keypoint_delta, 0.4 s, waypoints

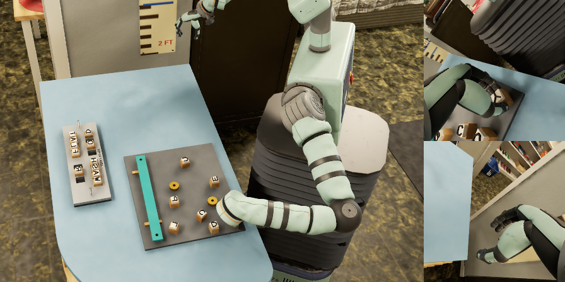R -1 1145 1628, 0 100 -1, -95 0 31, 47, tips 12 10 104, 17 70 105, 4 69 105. L 167 1275 913, 0 100 -1, -14 -1 -99, 23, tips 13 -20 104, 18 -56 105, 3 -57 105. Base. Camera 1308, 5 72 69, 100 -8 0

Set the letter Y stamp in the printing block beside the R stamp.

R500500500495500501504500499t500500500i500499500m500500500 L500498500502500517497500482t502479494i500511497m500507498 B500500500
